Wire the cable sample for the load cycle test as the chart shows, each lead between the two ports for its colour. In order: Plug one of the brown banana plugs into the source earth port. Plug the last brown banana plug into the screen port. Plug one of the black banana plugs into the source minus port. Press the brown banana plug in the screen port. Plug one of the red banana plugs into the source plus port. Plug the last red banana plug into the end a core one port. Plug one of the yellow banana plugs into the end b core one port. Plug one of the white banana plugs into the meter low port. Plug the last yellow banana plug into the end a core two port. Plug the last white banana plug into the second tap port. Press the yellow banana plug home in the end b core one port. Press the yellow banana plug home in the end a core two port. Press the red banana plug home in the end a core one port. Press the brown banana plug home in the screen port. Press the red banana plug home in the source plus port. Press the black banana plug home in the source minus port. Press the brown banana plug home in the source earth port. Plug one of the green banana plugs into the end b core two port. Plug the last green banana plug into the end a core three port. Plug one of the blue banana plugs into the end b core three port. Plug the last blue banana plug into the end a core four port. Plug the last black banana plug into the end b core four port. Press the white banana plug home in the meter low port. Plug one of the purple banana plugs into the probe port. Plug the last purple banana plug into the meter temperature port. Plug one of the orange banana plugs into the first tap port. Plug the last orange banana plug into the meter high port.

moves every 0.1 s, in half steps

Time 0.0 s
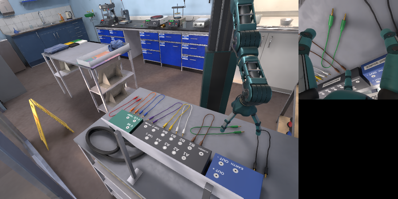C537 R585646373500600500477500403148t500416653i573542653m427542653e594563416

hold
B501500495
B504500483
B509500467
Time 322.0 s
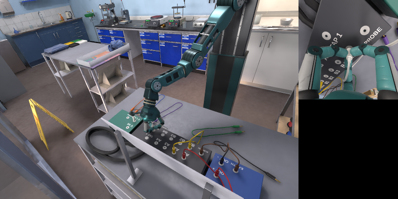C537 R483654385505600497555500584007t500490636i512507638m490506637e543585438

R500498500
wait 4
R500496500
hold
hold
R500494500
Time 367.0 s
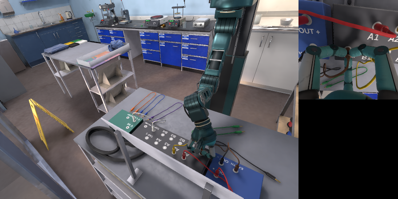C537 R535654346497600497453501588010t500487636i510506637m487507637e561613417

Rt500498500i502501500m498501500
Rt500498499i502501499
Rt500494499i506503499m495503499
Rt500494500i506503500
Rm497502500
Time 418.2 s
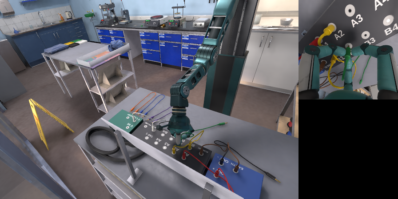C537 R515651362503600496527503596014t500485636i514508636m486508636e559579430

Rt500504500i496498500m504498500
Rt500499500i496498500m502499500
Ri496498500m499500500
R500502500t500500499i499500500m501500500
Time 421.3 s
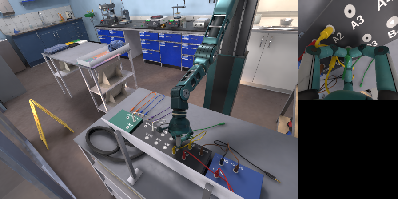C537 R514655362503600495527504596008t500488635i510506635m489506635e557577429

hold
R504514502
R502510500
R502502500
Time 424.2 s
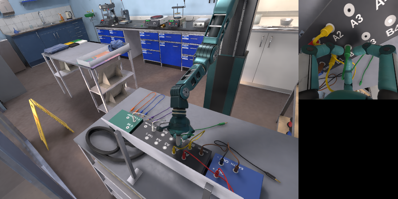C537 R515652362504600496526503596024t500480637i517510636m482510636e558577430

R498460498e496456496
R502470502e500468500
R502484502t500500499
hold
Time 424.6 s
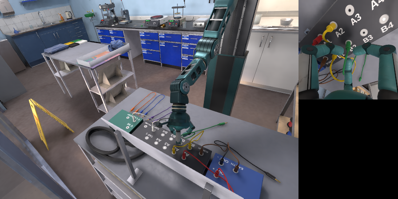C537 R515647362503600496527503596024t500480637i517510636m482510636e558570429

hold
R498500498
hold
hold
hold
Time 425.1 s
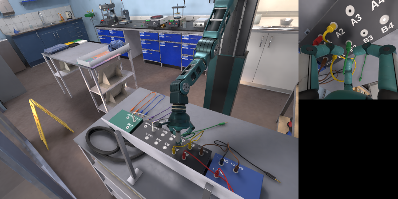C537 R514647362504600496527503596024t500480636i517510636m482510636e558570429

R500494500492500501500
R500486500484502505500
R502470502477504510500
R504454504475502516500
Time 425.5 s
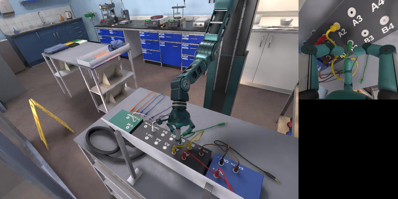C537 R514644362499599486528514595024t500480636i517510636m482510636e562576435

R506454506480494521500
R508464505490486523500
R506478500500480526500
R504488500508478527500
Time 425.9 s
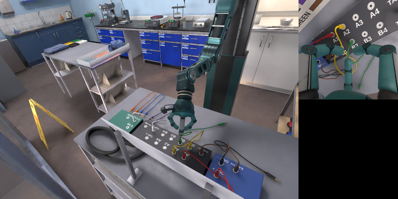C537 R515635362484596477515526595024t500480636i517510636m482510636e569583443

R502494500512478525500
R504494502512476525500
R506494504510476525500
R506492504510476525500
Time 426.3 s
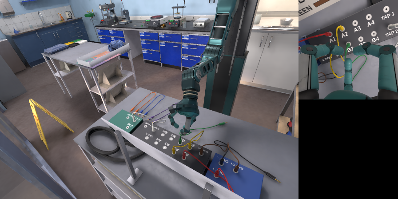C537 R515634363471594481497519598024t500480636i517510636m482510636e572584444

R506494502512476525500
R506494502512476525500
R506496504512476525500
R506494504512476525500
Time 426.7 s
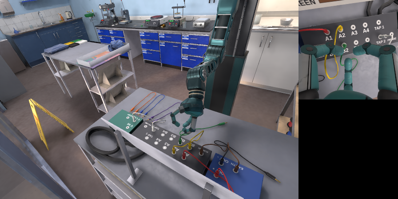C537 R516633364456588482474507596024t500480636i517510636m482510636e575586445

R508494503512476525500
R508496505512476523500
R510498507514476523500
R510496507514476525500
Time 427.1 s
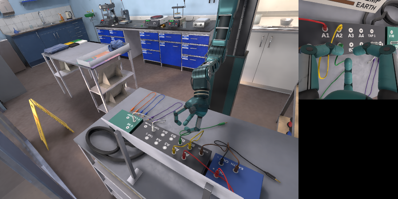C537 R518631365444580481457491590024t500480636i517510636m482510636e578587447

R512498505514474523500
R511498507514474523500
R511498507512474521500
R511498507512476521500
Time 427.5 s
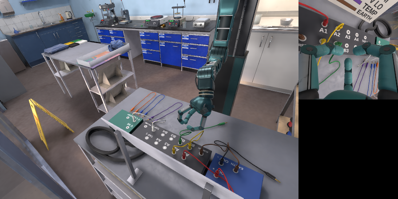C537 R520631366434572477444474578024t500480636i517510636m482510636e581589450

R511498507514474521500
R513498509514472521500
R515500509514474521500
R515502509514474521500
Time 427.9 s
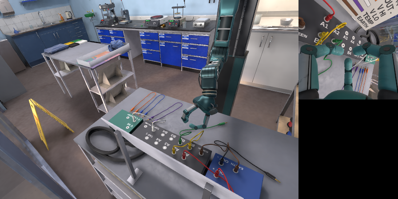C537 R523630367429564471435456562024t500480636i517510636m482510636e584590453

R515502509515474519500
R517502509515472519500
R519502510513472519500
R519504512515472517500
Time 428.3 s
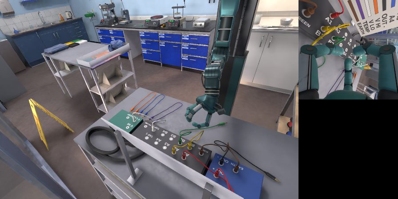C537 R526630369427557462432441543024t500480636i517510636m482510636e587591457

R519502512515472517500
R519504512513472517500
R521506512513472517500
R521506512515470515500
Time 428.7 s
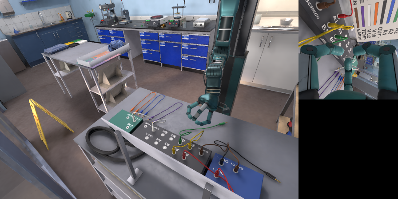C537 R531631371429552452433429522024t500480636i517510636m482510636e589592462

R523506512515470515500
R523506514515470515500
R525508514515470515500
R525510514513470513500
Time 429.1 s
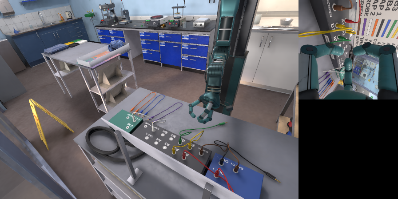C537 R536632374436550442440420498024t500480636i517510636m482510636e592593466

R525510514513468511500
R525510516515468511500
R527512516515470511500
R527514516513470511500
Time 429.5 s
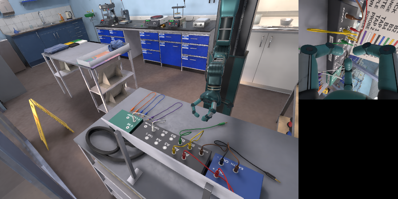C537 R541634376445551434448417479024t500480636i517510636m482510636e594593470

R527512514513468511500
R529512516513466509500
R529514516515466507500
R527514516513468507500
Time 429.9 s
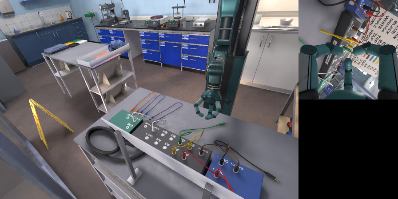C537 R549638380460556427464417457024t500480636i517510636m482510636e595593473

R529516516513468507500
R529518516513466507500
R529518516514466505500
R529518516516466503500
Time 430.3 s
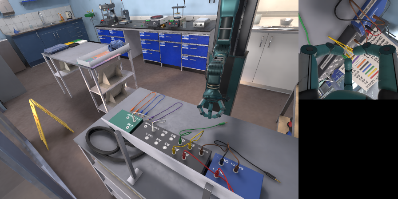C537 R555641383474560425479420443024t500480636i517510636m482510636e596593475

R529518516514466503500
R527518514514466503500
R527518514514468501500
R527516514514468499500
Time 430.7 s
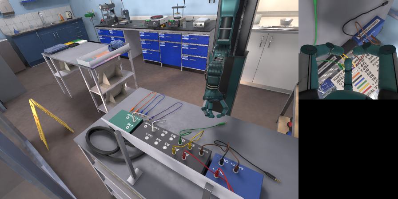C537 R562646387493569428498428431024t500480636i517510636m482510636e596593475

R525518514514466499500
R525520514512466499500
R525522512514466497500
R521520512514468497500
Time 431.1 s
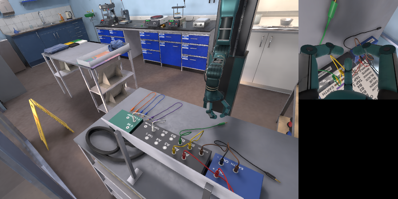C537 R569650390512576436516435426024t500480636i517510636m482510636e595593473

R511510507508480499500
R504504502
hold
hold
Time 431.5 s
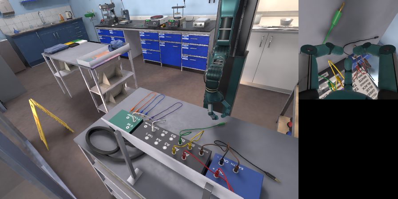C537 R570652391518578440522437425024t500480636i517510636m482510636e594593471

R510508505508486497500
R517518509514472495500
R517520509517468493500
R515520511517468491500
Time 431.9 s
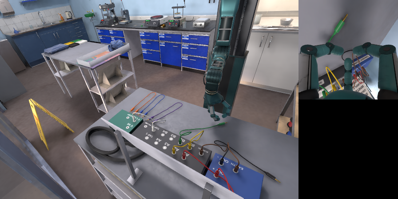C537 R573654393527581448530442425024t500480636i517510636m482510636e592593467

R513520509517468491500
R513520509519470489500
R511518507521472488500
R510518505523474488500
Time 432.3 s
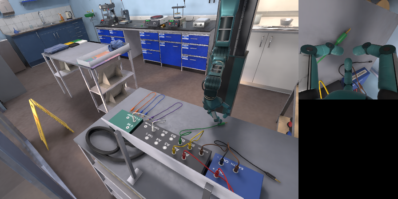C537 R577659395545584470545450426024t500480636i517510636m482510636e587591458

R508518505525478488500
R508518505527482486500
R506516502531484492500
R502514502530486500500
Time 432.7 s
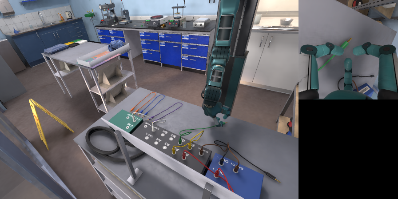C537 R579663397556583495551461424024t500480636i517510636m482510636e582586443

R502510502520488506500
R502506502507492509500
R502502502501496508500
hold
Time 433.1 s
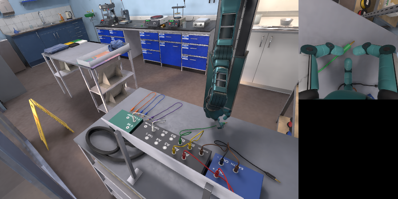C537 R579665398552585506558470424024t500480636i517510636m482510636e581584437

hold
hold
R502510498502498500500
R506516500
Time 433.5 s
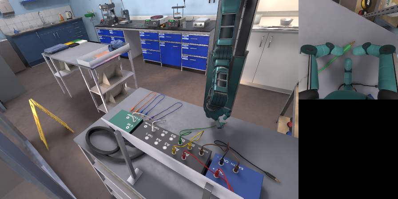C537 R579665398551586506558471424024t500480636i517510636m482510636e581583437

R506516500504498500500
R504516500504500500500
R502514500504500502500
R500510500504500502500
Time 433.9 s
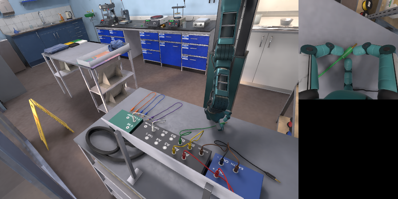C537 R580669398551586509559473424024t500480636i517510636m482510636e580581433

R500506500
R500502498502500500500
R500500500
hold
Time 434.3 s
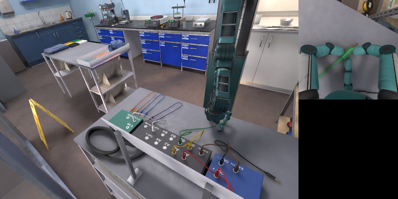C537 R580670398550586511559475424024t500480636i517510636m482510636e580579430

Rt500502500i498499500m502499500
R498502500t500505500i496498500m504498500
R498504500
Rt500504500i496498500m504498500
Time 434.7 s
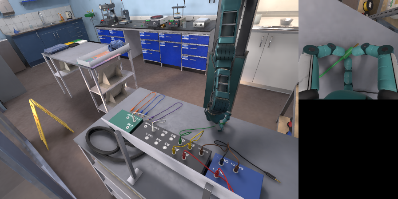C537 R580670398550586510559474424016t500484636i515508636m485508636e580579430

Rt500504500i496498500m504498500
Rt500499500i499500500m500500501
Rt500500498i498499498m502499498
Rt500502498i497498498m503498497
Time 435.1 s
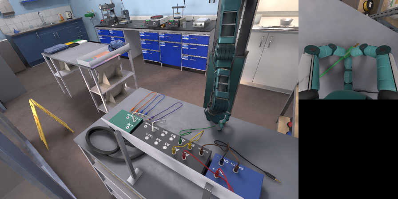C537 R580670398550586510559474424013t500485636i512507636m487508636e580579430

hold
Rt500503499m503498498
hold
R500500502
R500494502
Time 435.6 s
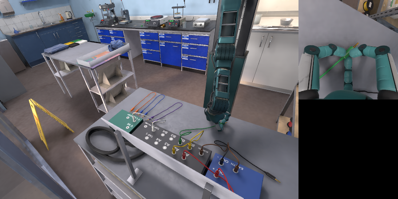C537 R580670398550586510559474424011t500485636i510506634m487508636e580579430

R500486500
R502482500t500501499i501501501
R502480500m503498498
R500474500
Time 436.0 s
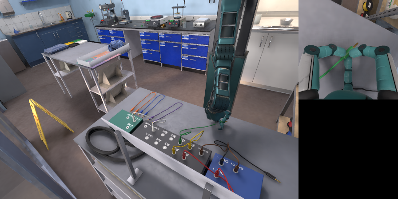C537 R580666398550586510559475424011t500485636i510506635m487507636e581581433

R500472502m502498499
R500482502m501498499
R500494500m501498499
Rm501498499
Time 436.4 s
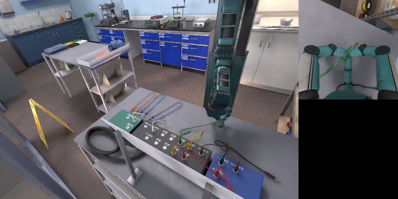C537 R580663398550586511559475424011t500485636i511506635m487507636e582583436

hold
hold
R498496502496506504500
R494492504489512507500
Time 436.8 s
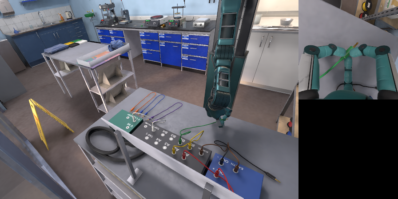C537 R579662398550586509558474423011t500485636i511506635m487507636e582584437

R491488507485520513500
R491486509481524515500
R491486509479526514500
R491486509481526515500
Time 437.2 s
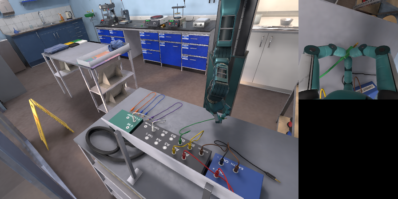C537 R577660399540591489548469418011t500485636i511506635m487507636e586590451

R489486509481528513500
R489488509479528512500
R489488511479528512500
R491488511481530513500
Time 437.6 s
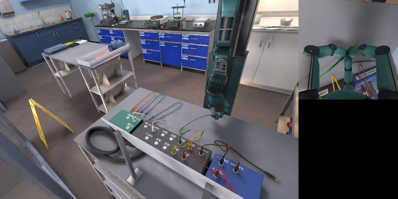C537 R575657400527591469534461414011t500485636i511506635m487507636e591593464

R489490509481530511500
R489490509481530509500m501498499
R489490507481530509500m501498499
R491492507481530509500m501498499
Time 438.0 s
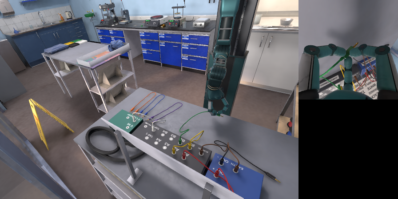C537 R572654402511587452518451415011t500485636i511506635m487507636e596593475

R489492507483530507500m501498499
R489490507483532507500m501498499
R490490505481534507500t500501500m501498499
R490492505484532505500m501498499
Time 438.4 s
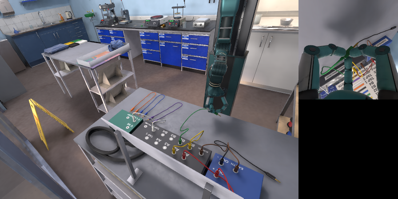C537 R569652403493580441500441419011t500485636i511506635m487507636e600593483

R488492505484532503500m502498499
R488492505484534501500t500502499i499500499m502497498
R490494503486534501500i499499500m502497498
R490494501486534501500m502497498
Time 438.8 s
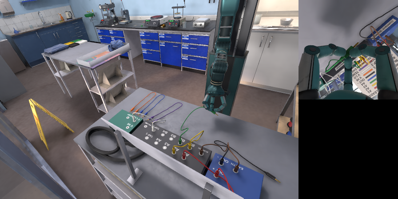C537 R566650404476573436482432429011t500485636i511506635m487507636e602592489

R488492501486534499500m502497498
R488492501486534499500m502497498
R488492501486534499500m502497498
R488492499486534497500m502497498
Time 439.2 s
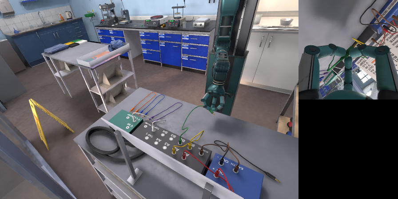C537 R563649404462567437467426441011t500485636i510506635m487507636e602591492

R488492497486534495500m502497498
R488494497486534495500m502497498
R486494495486534495500m502497498
R486492495486532495500m502497498
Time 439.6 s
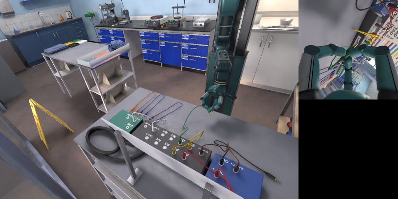C537 R560647403447562443450422462011t500485636i510506635m487507636e601591493

R487492493486532495500m502497498
R487492491487534493500m502497498
R487492491487534493500m502497498
R485492491487532493500m502497498
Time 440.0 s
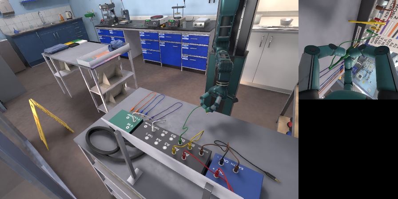C537 R556645402436559451440422484011t500485636i510506635m487507636e600592491

R483492489485532493500m502497498
R483490489483532491500m502497498
R483490489485532491500i501500500m502497499
R481490488485532491500i501500500m502497499
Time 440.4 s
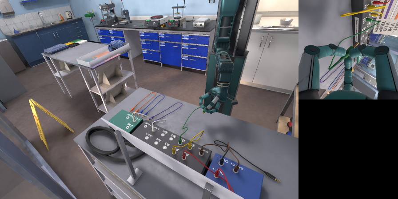C537 R552643400429559461434425509011t500485636i510506635m487507636e599592487

R481490486485530491500m502497499
R481490486485530489500m502497498
R479488482483530489500m501497498
R479488482483530487500m501497498
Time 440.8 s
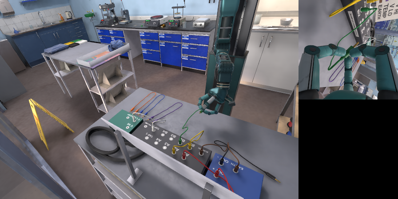C537 R548641397426560471433433533011t500485636i510506635m488507636e598593483

R479488484483530487500i499500500m501497498
R477488484483530487500m501497498
R477488482483530487500m501497498
R477486482483530487500m501497498
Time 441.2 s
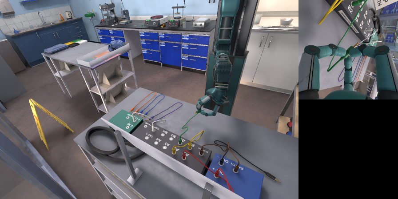C537 R544639394426564479436444553011t500485636i510506635m487507636e597593477

R475484482483528485500m502497498
R473486482483528485500m502497498
R473486482481528484500m502497498
R473484482481528482500m502497498
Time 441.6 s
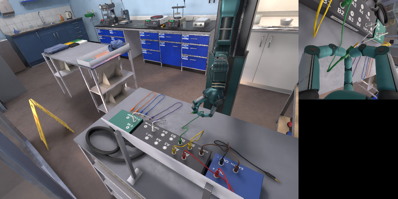C537 R538636391430570486444459572011t500485636i510506635m487507636e595593472

R471482482481526482500m502497498
R469482482481526482500m502497498
R469484482481526482500t500502499m502497498
R471482482483524483500m502497498
